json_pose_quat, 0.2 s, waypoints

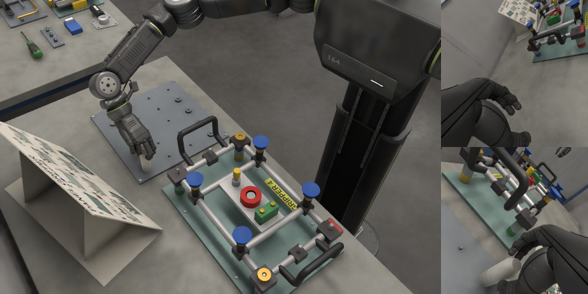R 516 -343 79, 0 1 -100, -2 100 1, 36, tips 12 15 104, 20 64 105, 5 64 105, -8 34 56, -17 33 50. L 435 507 234, 0 0 -100, -64 77 0, 32, tips 12 -17 104, 20 -61 106, 5 -62 105, -8 -34 55, -18 -33 50. Base. Camera 891 315 943, -47 -46 -76, -71 70 1
{"right": {"position": [0.516, -0.343, 0.079], "rotation": [0.000, 0.012, -1.000, -0.003], "gripper": 0.036, "thumb": [0.012, 0.015, 0.104], "index": [0.020, 0.064, 0.105], "middle": [0.005, 0.064, 0.105], "ring": [-0.008, 0.034, 0.056], "little": [-0.017, 0.033, 0.050]}, "left": {"position": [0.435, 0.507, 0.234], "rotation": [0.000, -0.342, 0.940, -0.001], "gripper": 0.032, "thumb": [0.012, -0.017, 0.104], "index": [0.020, -0.061, 0.106], "middle": [0.005, -0.062, 0.105], "ring": [-0.008, -0.034, 0.055], "little": [-0.018, -0.033, 0.050]}, "base": [0.000, 0.000, 0.000]}

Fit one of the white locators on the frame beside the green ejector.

{"right": {"position": [0.516, -0.344, 0.071], "rotation": [-0.001, 0.012, -1.000, -0.002], "gripper": 0.027, "thumb": [0.012, 0.020, 0.104], "index": [0.020, 0.059, 0.105], "middle": [0.005, 0.059, 0.105], "ring": [-0.008, 0.033, 0.055]}, "left": {"position": [0.435, 0.507, 0.235]}}
